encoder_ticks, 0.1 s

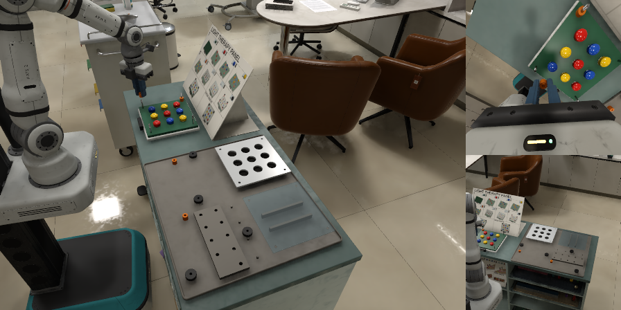R joints -37 5 124 0 51 -15, 367 234 112, 0 -1 -100, 79 -61 1, 15. Torso joints 455. Base. Camera 452 -918 781, 18 73 -66, 97 -22 1
1622,2110,3455,2042,2628,1883,15,455,0,0,2048

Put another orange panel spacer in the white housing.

1589,2122,3440,2048,2627,1904,0,455,0,0,2048
